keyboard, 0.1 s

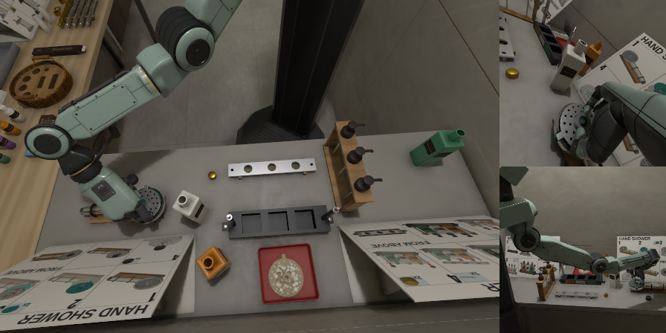R -321 615 145, 0 100 0, 62 0 -78, 18, tips 23 30 129, 24 81 131, 8 54 76, -14 52 68. Base. Camera 1468, -3 92 39, 100 3 0

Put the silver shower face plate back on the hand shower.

> f1 x15
